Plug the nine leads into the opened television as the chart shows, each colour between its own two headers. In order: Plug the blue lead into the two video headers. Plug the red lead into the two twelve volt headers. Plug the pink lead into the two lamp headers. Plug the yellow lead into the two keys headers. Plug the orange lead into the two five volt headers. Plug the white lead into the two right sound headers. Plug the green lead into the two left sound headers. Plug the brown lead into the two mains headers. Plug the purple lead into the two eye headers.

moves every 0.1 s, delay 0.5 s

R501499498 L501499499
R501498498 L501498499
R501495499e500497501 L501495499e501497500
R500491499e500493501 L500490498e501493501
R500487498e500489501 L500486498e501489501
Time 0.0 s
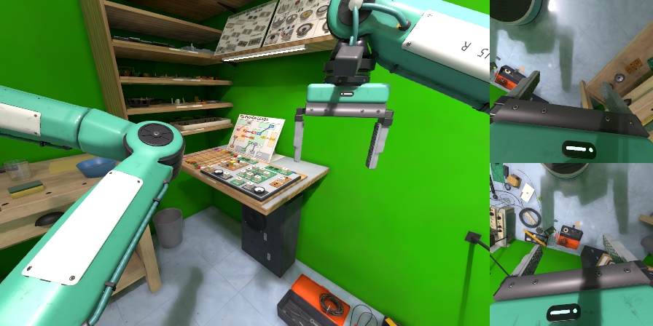C521 R540532332500600500404500527110e609518286 L371554329500600500404500528110e458529338 E516520

R500484498e500485501 L500483498e501486501
R501480498e500481501 L501479499e502482500
R501476498e499479501 L501476499e501480500
R501473499e498478501 L501473499e501478499
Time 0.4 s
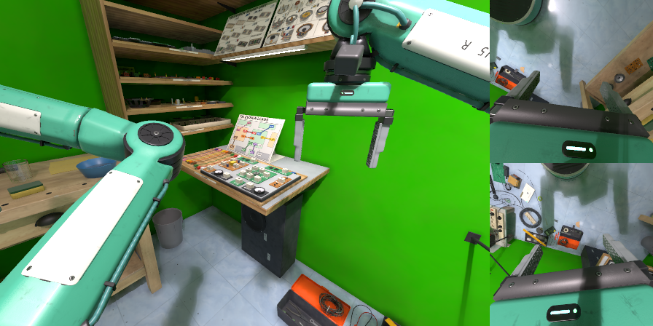C521 R540532332500600500404500528110e609518286 L371554330500600500404500528110e458529338 E516520

R501474499e498479501 L500474498e500478500
R501476498e499480501 L500476498e501480500
R501480499e500481501 L501479499e501482501
R500480499e500481501 L501479499e502482501
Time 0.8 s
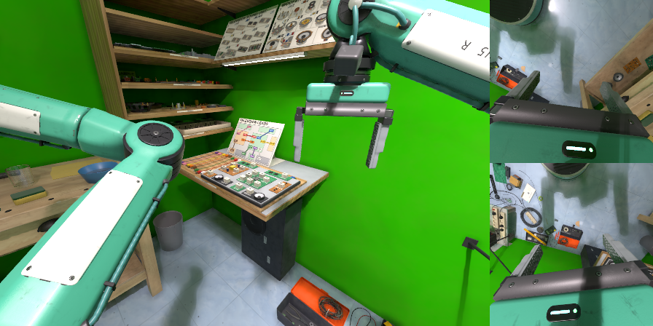C521 R540532331500600500404500527110e609519286 L371554329500600500404500528110e457530338 E516520

R501479499e500481501 L501479499e501481501
R501478498e499480501 L501478498e501480500
R501479498e500481501 L501478498e501481500
R500479498e500481501 L501479498e501481501
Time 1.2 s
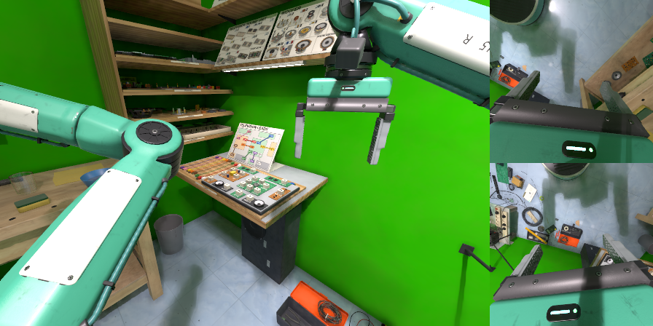C521 R540530331500600500404500527110e609518286 L371552329500600500404500528110e457529338 E516520

R500479498e500481501 L500479499e501481501
R501479499e500480501 L500478499e501481501
R501478499e500480501 L501477498e501481501
R501477498e499479501 L501476498e501480500
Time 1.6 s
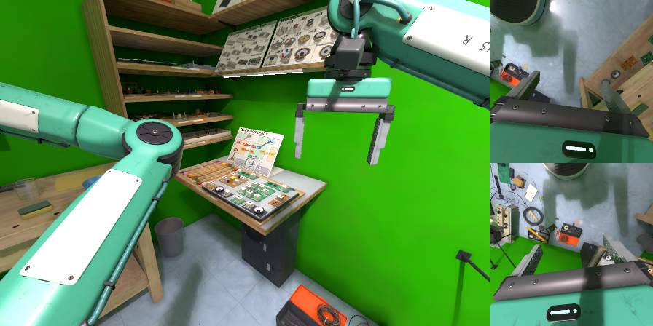C521 R540530331500600500404500527110e609518285 L371552329500600500404500527110e457529338 E516520

R501477498e499480501 L501477499e501480500
R501479498e500481501 L501479499e501481500
R500481498e500482502 L501481498e502482501
R501479499e500481502 L500479498e501481501
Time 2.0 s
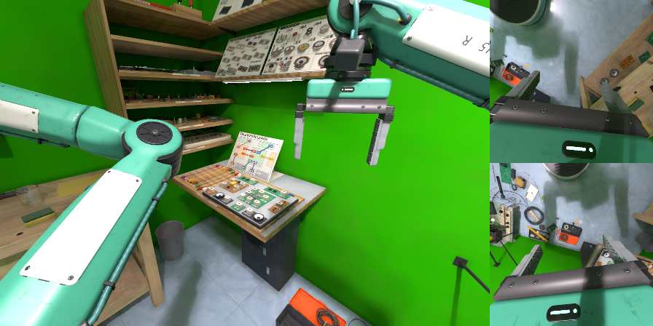C521 R540531331500600500404500527110e609518285 L371553329500600500404500528110e457529338 E516520

R501478499e500480501 L500477499e501480501
R501476498e499479501 L501475499e501479500
R501478497e500480501 L501478498e502481500
R501479498e499480501 L501478498e501481501
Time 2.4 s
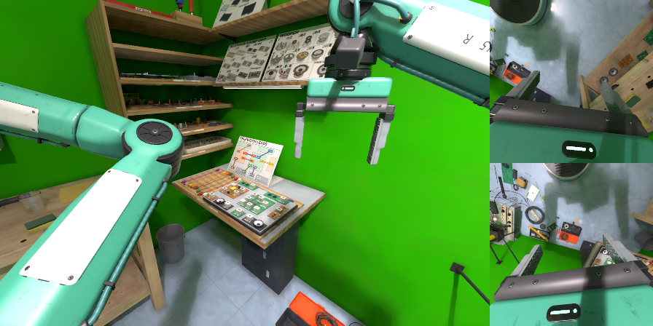C521 R540530331500600500404500527110e609518285 L371552329500600500404500528110e457529338 E516520

R501478499e499480501 L501478498e501481501
R500478499e499480501 L501478498e501481500
R500479498e499481501 L500479498e501482501
R501480498e500482501 L500479499e501482501
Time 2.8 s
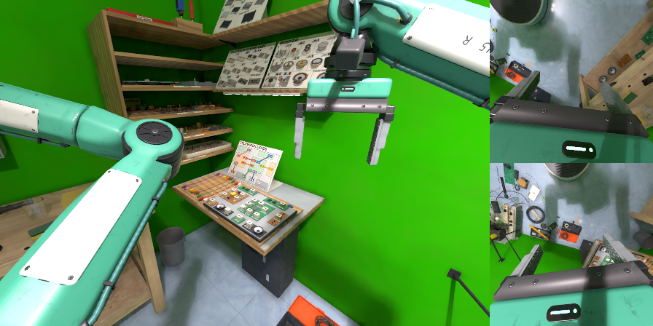C521 R540530331500600500404500527110e609518285 L371552329500600500404500528110e457529338 E516520

R501480498e500482501 L501479499e502482501
R501480498e500482501 L501480498e502482501
R501482498e501483502 L501482498e502483501
R501486498e502485502 L501486498e502485502
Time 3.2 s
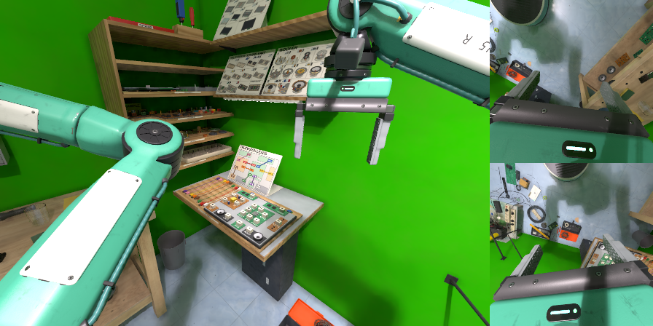C521 R540530331500600500404500527110e609517285 L371552329500600500404500528110e457528338 E516520

R501491498e501490501 L501490499e502490502
R501495498 L501494499
hold
hold
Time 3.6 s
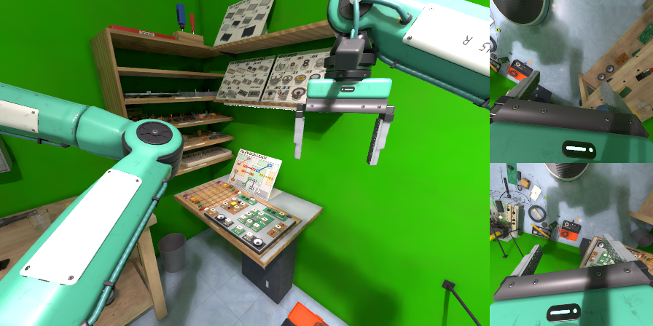C521 R539531331500600500404500527110e609518285 L371553329500600500404500528110e457529338 E516520

hold
hold
B503502499
B507507497
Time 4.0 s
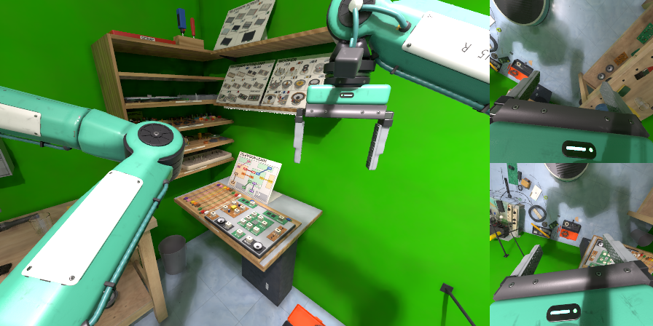C521 R540532331500600500404500528110e609518286 L371554329500600500404500528110e458529338 E516520

B512512494
B517516492
B522520490
B527525488
B532529485
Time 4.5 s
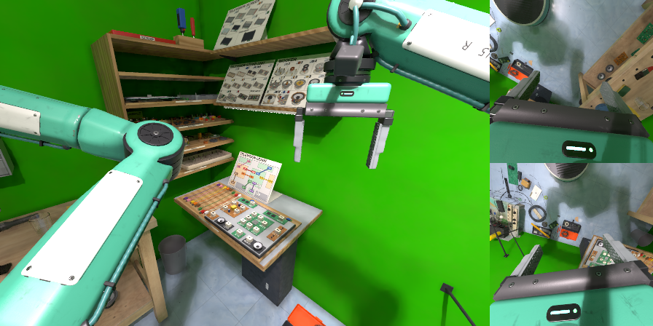C521 R540532331500600500404500527110e609518286 L371554329500600500404500528110e457529339 E516520

B536532483
B539536482
B543539481
B546541479
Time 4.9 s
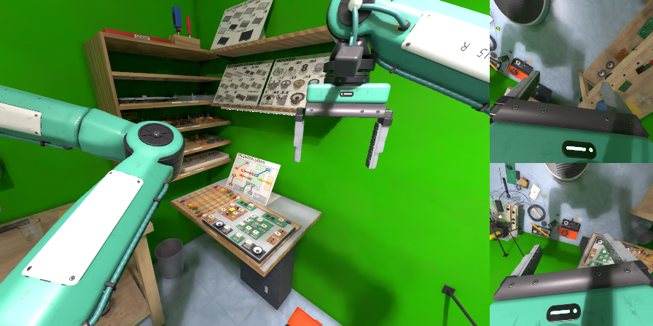C521 R540532332500600500404500527110e609518286 L371554330500600500404500527110e457529339 E516520

B549544477
B551547476
B552547476
L500499498 B553548476
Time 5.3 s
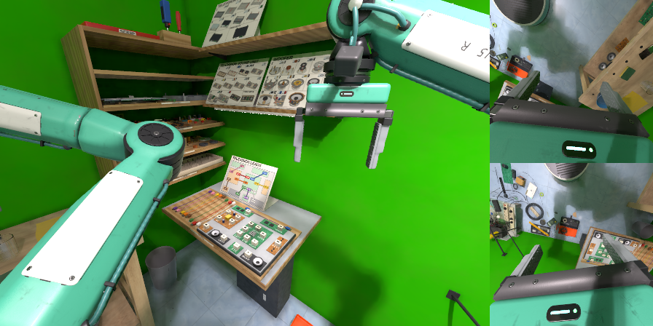C521 R540532332500600500404500527110e609518286 L371554330500600500404500528110e457529339 E516520

B554549475
B555549475
B554548476
B554549476
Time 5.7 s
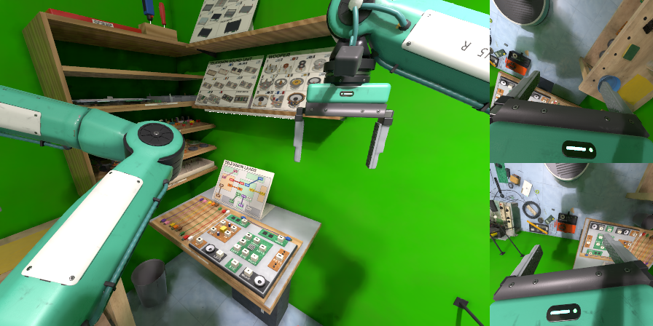C521 R540532332500600500404500527110e609518286 L371554330500600500404500528110e457529338 E516520

B552547476
B549544477
B547542478
B544541479
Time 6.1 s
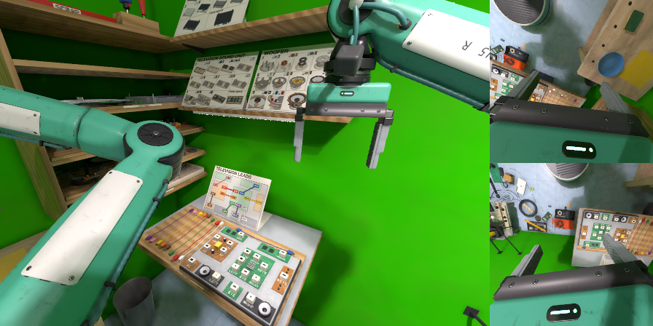C521 R540532331500600500404500527110e610518285 L371554329500600500404500528110e458529338 E516520

B542538481
B538535483
B533530485
B529527486
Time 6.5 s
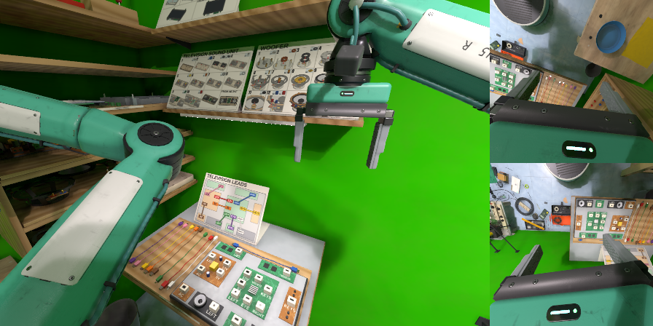C521 R540532331500600499404500527110e610518285 L371554329500600499404500528110e458529337 E516520

B525523488
B520518491
B515513493
B510509495
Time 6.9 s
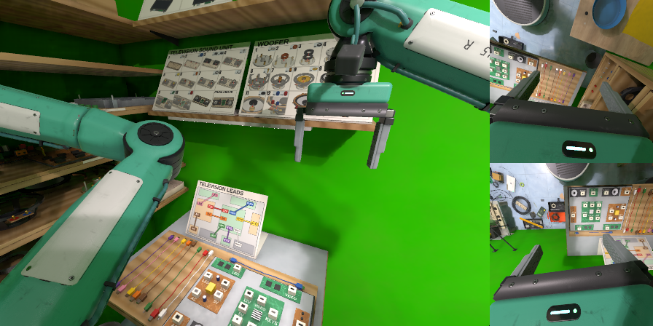C521 R540532331500600500404500527110e609518287 L371554329500600500404500528110e457529340 E516520

B505505498
hold
hold
hold
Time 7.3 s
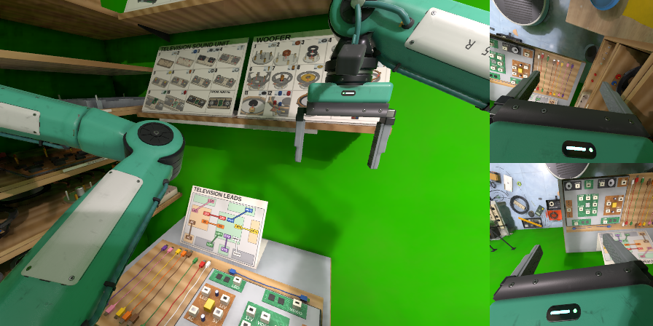C521 R540532331500600499404500527110e610518284 L371554329500600500404500528110e458529337 E516520

hold
hold
E502504
E513524
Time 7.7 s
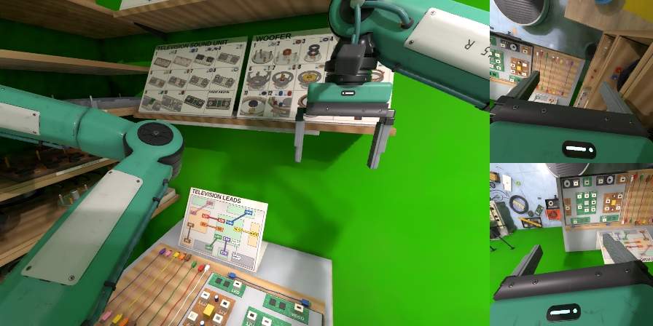C521 R540532331500600499404500527110e610518285 L371554329500600500404500528110e458529337 E516520

E530555
E546584
E554598
E550590
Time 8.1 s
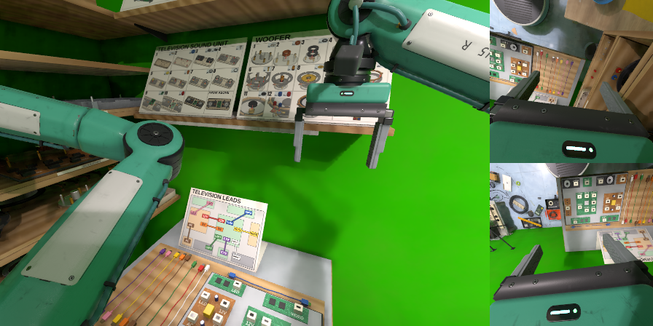C521 R540532331500600500404500527110e609518285 L371554329500600500404500528110e457529338 E516520

E534562
hold
hold
hold
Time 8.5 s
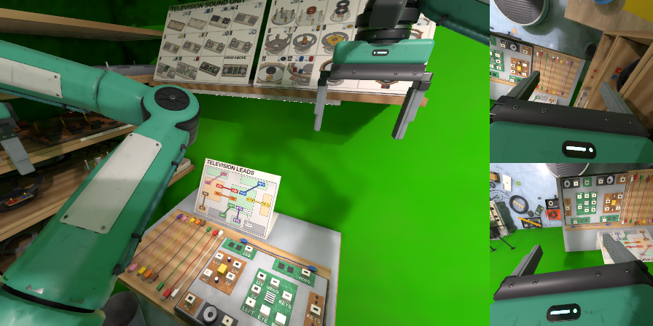C531 R550528328500600500407500537110e615514275 L381550342500600500407500537110e469525342 E522531

hold
hold
hold
hold
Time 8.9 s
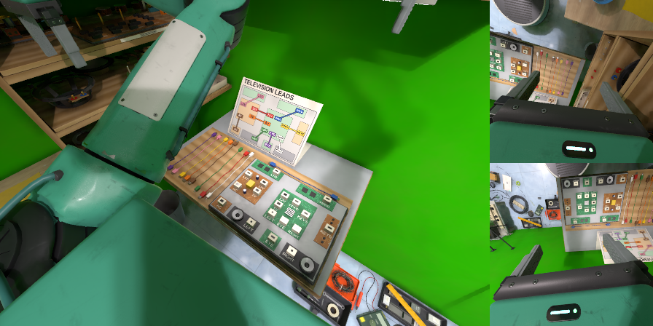C549 R566521321500600500415500552110e621507258 L403543364500600500415500552110e489518349 E532549

hold
R499501498501500502500
R496503499501500504500e503503500
R494506500501500505500e503503499
R492507501501500507500e505504497
R489509501502500510500e507506496
R487511502502500513500e510508495
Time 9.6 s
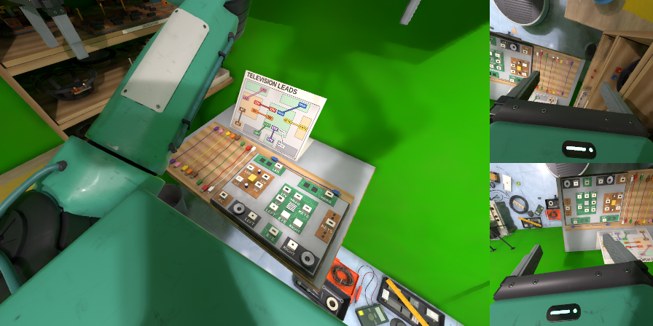C550 R567521320500600500415500553110e621507257 L404543365500600500415500553110e490518349 E532550

R485511501502500515500e511509494
R483511501503501517500e512510493
R481511501502503519500e513512492
R480509502502504521500e514512491
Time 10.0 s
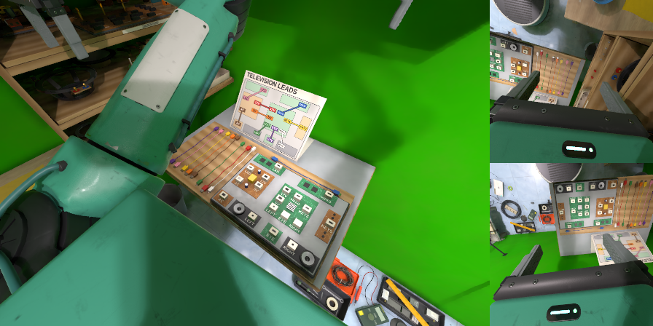C550 R563524321490600501415491553110e623508256 L404543365500600500415500553110e490518349 E532550

R479507502502505522500e515513490
R479505502501506524500e515514489
R480502503500508526500e516516487
R483499505500511528500e517517485
